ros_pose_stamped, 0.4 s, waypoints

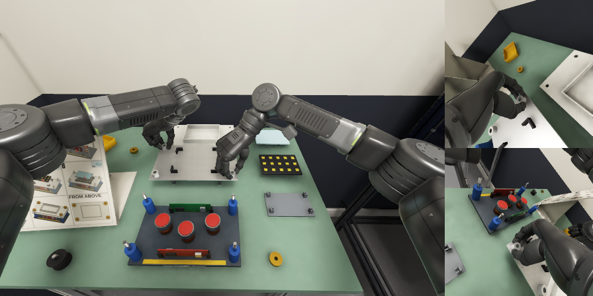R 495 -23 82, 1 0 -100, -50 87 0, 10, tips 16 34 124, 25 59 125, 7 59 125, -10 42 56, -22 41 51. L 610 204 84, 0 0 -100, -26 -97 0, 10, tips 14 -33 124, 24 -57 125, 6 -58 125, -10 -43 56, -22 -42 51. Base. Head 1 35. Camera 143 1 490, 75 1 -67, 1 -100 0
right_pose: {position: {x: 0.4953, y: -0.0227, z: 0.0824}, orientation: {x: -0.258, y: 0.966, z: 0.001, w: 0.003}}
right_gripper: {position: 0.0101}
right_thumb: {thumb_x: 0.0161, thumb_y: 0.0341, thumb_z: 0.1239}
right_index: {index_x: 0.0246, index_y: 0.0590, index_z: 0.1255}
right_middle: {middle_x: 0.0065, middle_y: 0.0595, middle_z: 0.1249}
right_ring: {ring_x: -0.0103, ring_y: 0.0419, ring_z: 0.0562}
right_little: {little_x: -0.0217, little_y: 0.0411, little_z: 0.0510}
left_pose: {position: {x: 0.6103, y: 0.2042, z: 0.0838}, orientation: {x: -0.992, y: 0.130, z: -0.001, w: 0.002}}
left_gripper: {position: 0.0102}
left_thumb: {thumb_x: 0.0145, thumb_y: -0.0325, thumb_z: 0.1236}
left_index: {index_x: 0.0237, index_y: -0.0570, index_z: 0.1250}
left_middle: {middle_x: 0.0062, middle_y: -0.0585, middle_z: 0.1249}
left_ring: {ring_x: -0.0100, ring_y: -0.0427, ring_z: 0.0558}
left_little: {little_x: -0.0219, little_y: -0.0418, little_z: 0.0506}
base: {forward: 0.0000, left: 0.0000, turn_left: 0.000}
head: {pan: 0.013, tilt: 0.609}

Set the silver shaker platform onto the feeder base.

right_pose: {position: {x: 0.4350, y: -0.0228, z: 0.1337}, orientation: {x: -0.259, y: 0.966, z: 0.000, w: 0.002}}
right_gripper: {position: 0.0000}
right_thumb: {thumb_x: 0.0173, thumb_y: 0.0550, thumb_z: 0.1157}
right_index: {index_x: 0.0218, index_y: 0.0481, index_z: 0.1214}
right_middle: {middle_x: 0.0060, middle_y: 0.0489, middle_z: 0.1199}
right_ring: {ring_x: -0.0106, ring_y: 0.0421, ring_z: 0.0561}
right_little: {little_x: -0.0212, little_y: 0.0411, little_z: 0.0508}
left_pose: {position: {x: 0.5514, y: 0.2043, z: 0.1354}, orientation: {x: -0.992, y: 0.130, z: -0.001, w: 0.002}}
left_gripper: {position: 0.0000}
left_thumb: {thumb_x: 0.0174, thumb_y: -0.0529, thumb_z: 0.1159}
left_index: {index_x: 0.0220, index_y: -0.0486, index_z: 0.1212}
left_middle: {middle_x: 0.0057, middle_y: -0.0487, middle_z: 0.1202}
left_ring: {ring_x: -0.0101, ring_y: -0.0429, ring_z: 0.0558}
left_little: {little_x: -0.0214, little_y: -0.0416, little_z: 0.0509}
base: {forward: 0.0001, left: -0.0001, turn_left: 0.000}
